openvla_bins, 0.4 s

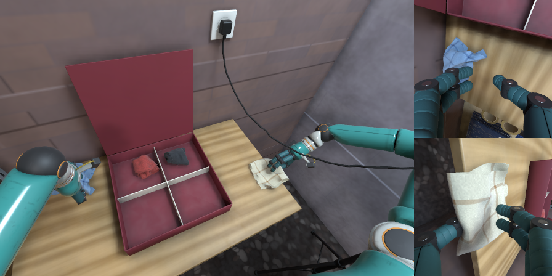R 279 124 832, -74 62 26, -55 -32 -78, 35, tips 0 -26 145, 12 26 146, -12 26 146. L -372 136 582, -29 36 89, 50 84 -18, 28, tips 0 23 145, 12 -22 147, -12 -22 147. Base. Camera 1447, 8 -65 -75

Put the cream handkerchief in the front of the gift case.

131 129 132 127 124 131 40 128 132 128 128 122 128 128 122 128 128 128 128 128 128 128 57 128 128 128 128 128 128 128 128 128 128 128 128
